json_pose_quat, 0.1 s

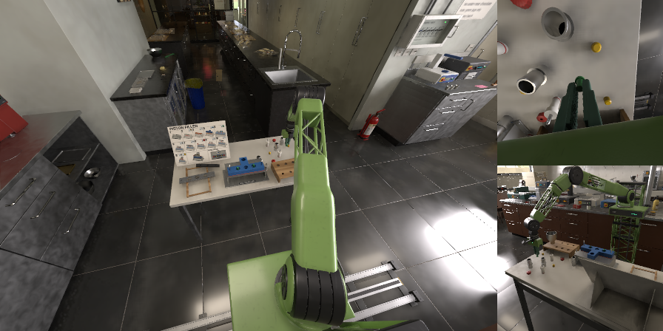R 1020 -342 66, 0 0 -100, 3 -100 0, 10. Base. Camera 19 179 938, 68 -13 -72, -19 -98 0
{"arm": {"position": [1.020, -0.342, 0.066], "rotation": [0.000, 1.000, 0.014, 0.002], "gripper": 0.010}, "base": [0.000, 0.000, 0.000]}

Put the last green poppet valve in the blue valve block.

{"arm": {"position": [0.999, -0.307, 0.093], "rotation": [0.000, 1.000, 0.014, 0.000], "gripper": 0.000}}
